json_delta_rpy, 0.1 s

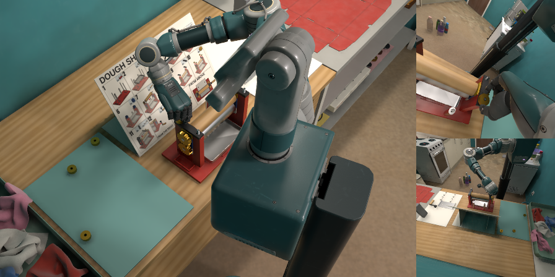R 385 -290 192, 0 0 -100, -91 41 0, 13, tips 10 27 124, 16 64 125, 7 45 63, -10 43 56, -22 42 51. Base. Camera -39 460 1220, 25 -55 -80, -91 -41 0

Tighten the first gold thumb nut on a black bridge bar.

{"arm": {"rotation": {"roll": 0.0, "pitch": 0.0, "yaw": -1.0}, "grip": 0.00, "thumb": {"thumb_x": 1.9, "thumb_y": 0.0, "thumb_z": -0.1}}}
